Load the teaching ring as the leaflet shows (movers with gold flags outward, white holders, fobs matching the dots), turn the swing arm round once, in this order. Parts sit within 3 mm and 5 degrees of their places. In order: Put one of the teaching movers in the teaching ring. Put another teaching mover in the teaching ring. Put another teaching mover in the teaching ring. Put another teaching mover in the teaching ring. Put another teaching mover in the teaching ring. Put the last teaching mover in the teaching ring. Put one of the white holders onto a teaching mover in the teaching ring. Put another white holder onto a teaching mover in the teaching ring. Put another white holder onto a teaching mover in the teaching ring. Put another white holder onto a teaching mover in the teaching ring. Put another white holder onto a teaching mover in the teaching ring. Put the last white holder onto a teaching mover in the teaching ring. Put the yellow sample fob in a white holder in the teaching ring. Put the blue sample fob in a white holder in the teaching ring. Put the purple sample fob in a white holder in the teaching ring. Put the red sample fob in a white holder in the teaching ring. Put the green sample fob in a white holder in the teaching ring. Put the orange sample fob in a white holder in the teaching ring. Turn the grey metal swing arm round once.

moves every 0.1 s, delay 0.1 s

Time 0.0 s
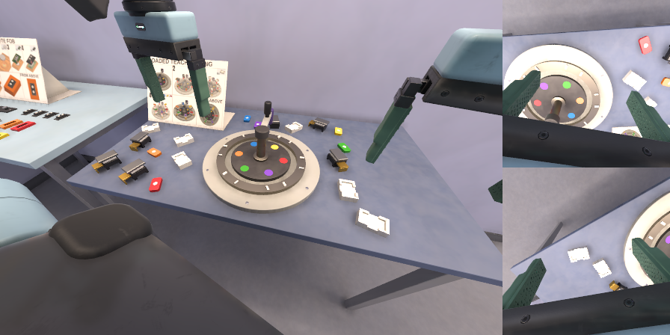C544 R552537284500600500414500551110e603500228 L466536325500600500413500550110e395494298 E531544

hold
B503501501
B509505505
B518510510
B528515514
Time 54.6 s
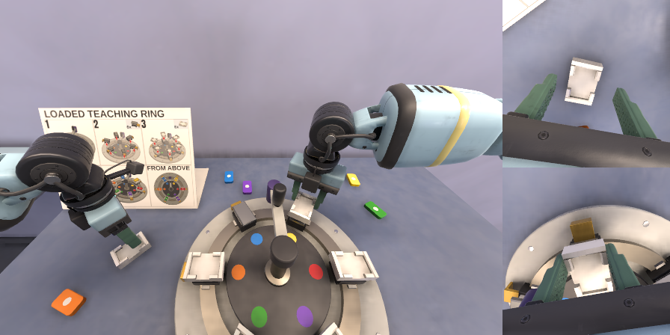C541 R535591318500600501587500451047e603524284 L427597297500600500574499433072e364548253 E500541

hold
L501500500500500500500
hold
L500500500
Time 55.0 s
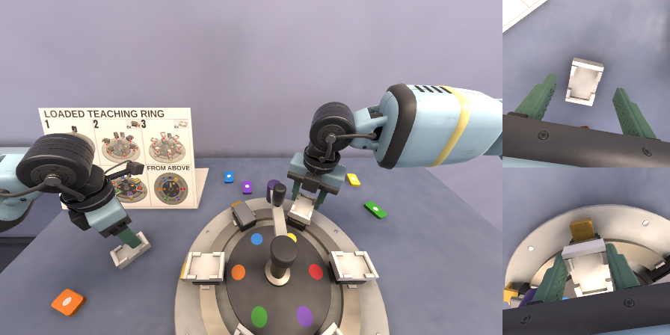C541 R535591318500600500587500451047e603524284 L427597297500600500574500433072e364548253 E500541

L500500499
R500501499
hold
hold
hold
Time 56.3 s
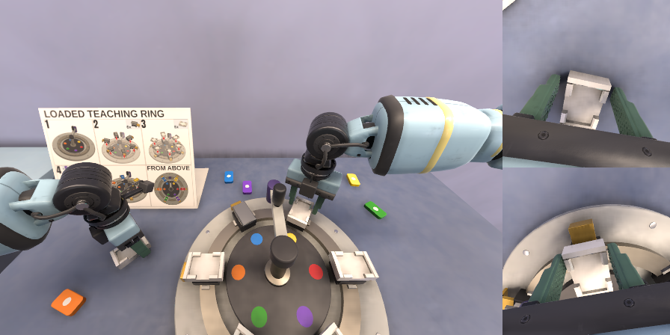C541 R535596318500600499587500450062e603527285 L427612297500600500574500433051e364553253 E500541

R500500500
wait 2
R500498500 L500498500
R501490501 L503491501500498500500
R505482504500499500500 L508483502500495500500e504492508
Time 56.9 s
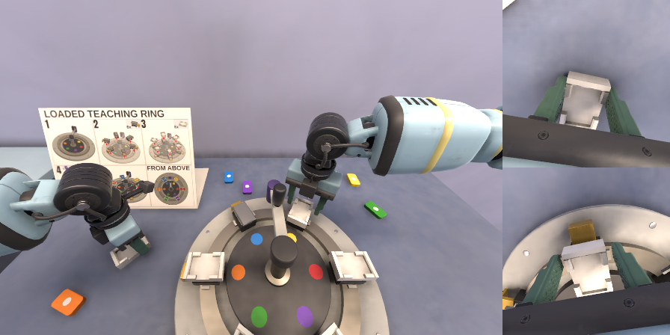C541 R535596318500600499587500450062e603526285 L427611297500600500574500433047e364553253 E500541

R517481511500496500500 L520478505500490500500
R529484519500494500484 L531477509500483500500
R539489526500493500500 L540478512500478500500
R543493530500492500500 L545479512500476500500
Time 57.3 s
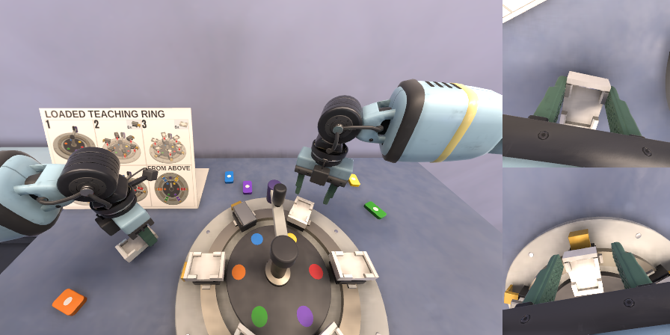C541 R544588324500600499590500456051e609525281 L437602301500600500586500449047e372551265 E500541

R545497531500491500500e512503492 L547481513500474500500e536492539
R545499531501491500500 L548484513500473500500
R545502531501491500500 L549486514500473500500
R545506531501491499500 L549488514500472500500
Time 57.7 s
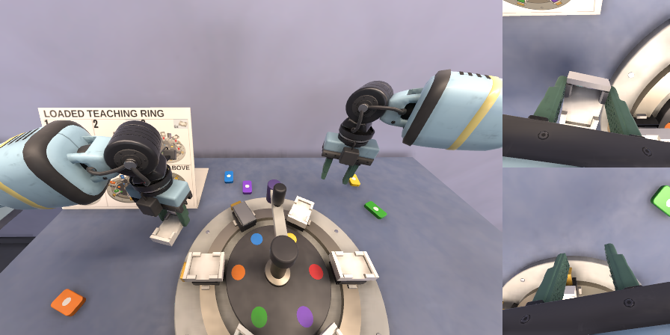C541 R561586336500600499594500467046e612526279 L455594305500600500598500482047e384548277 E500541

R545509531501491499500 L549492514500472500500
R544512529501491500500 L549495514501472499500
R540514527501492500500 L546498513501474499500
R534514524501493499500 L541501511500477500500
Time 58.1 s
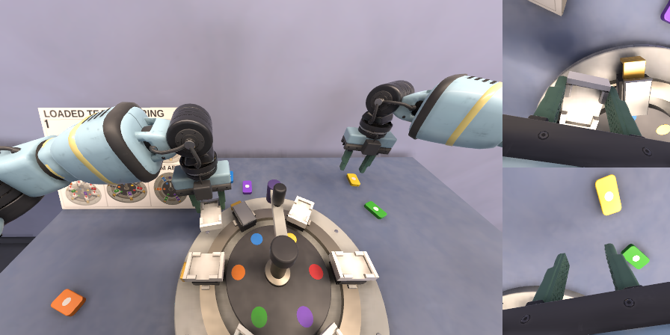C541 R583591351499600499598500482046e612533280 L480590312500600500596500529047e408546291 E500541

R525513518500494499500 L531503509500483500500
R517511512500496500500 L521504506501488499500e519497505
R508506506 L510502503501494499500
L503500500
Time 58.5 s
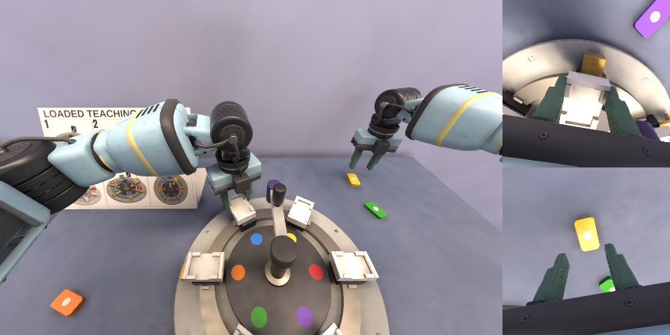C541 R593596358500600499599500489046e609536283 L492592316500600500586500550047e418545294 E500541

L500500500500500500500
hold
R500503501 L500501500
R499517501 L500504500
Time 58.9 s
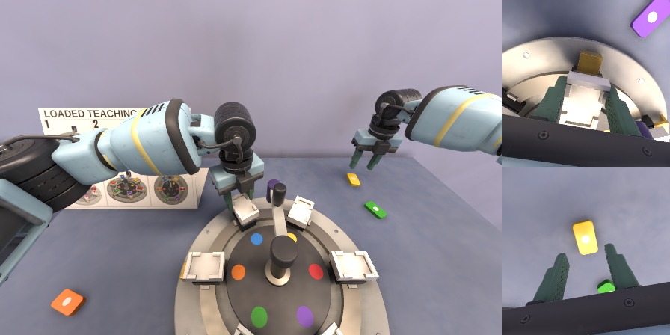C541 R593596358500600499599500489046e609536283 L492592316500600500586500551047e418545294 E500541

R499530500 L501507500
R500531500 L501510500
R500524500501500500500e499506502 L500510500
R500516500e499503502 L500507500
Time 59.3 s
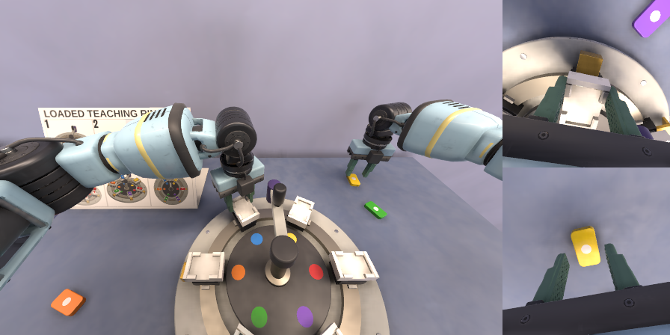C541 R593607358500600499599500489046e609541284 L492595316500600500586500551047e418547294 E500541

R500509500501500500476e500503501 L500505500500500500515
R500505500500500500500e500504500
R500501500
hold
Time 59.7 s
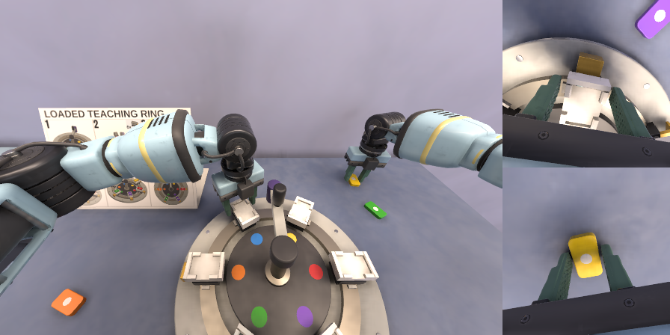C541 R593611358500600500599500489031e609542284 L492597316500600500586500551062e418548294 E500541

R499499499 L500498500
R497491498500501500500 L499490500
R493481494500502500500 L499481503
R482476486500503500500 L495477514502504501500
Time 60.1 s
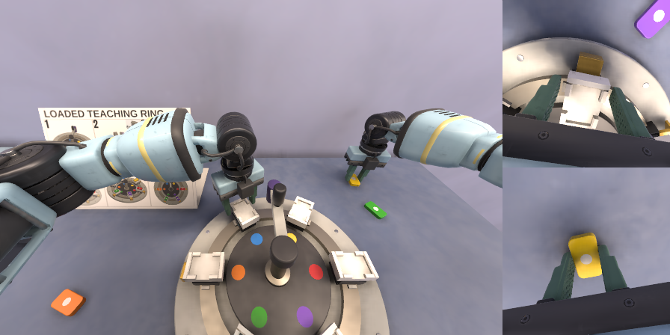C541 R592609357500600500599500488031e610540283 L492594316500600500586500551062e418546294 E500541

R471475479500505500500 L492480527504508502494
R463475474499507500500 L487492540506511503500
R458476470499508500500 L484505549507514503500
R455478468499508500500e503483494 L483510553508515503500
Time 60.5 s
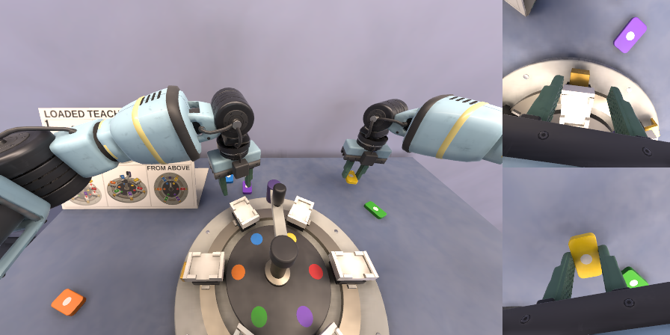C541 R579598348500600500598500480031e614533279 L488588330497600507592500539056e419542295 E500541

R455480467499509500500e499483497 L484510553509515502500
R454484466499509501500e495484500 L486512549509514502500
R453487466499509501500e492488503 L488514543507512502500
R453490466499509500500e488489506 L491512532506509501500
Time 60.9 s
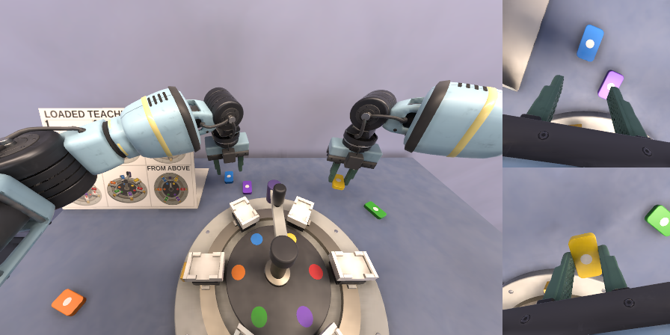C541 R559590333500600500594500467031e612526279 L481593352496598519598500518056e422544295 E500541

R453493466500509500500 L494510522505506500500
R456497468500508500500 L497507511
R461499472499507500500 L499502503501501500500
R471502479499505501500
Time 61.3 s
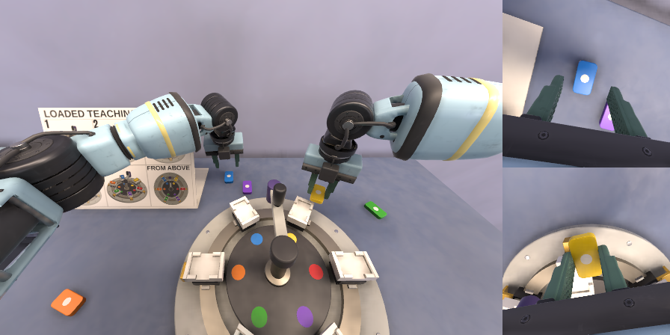C541 R542587321501600501590500456031e607523281 L479597360498597524599500511056e423545295 E500541

R480504485500503501500
R490503492500502500500
hold
hold
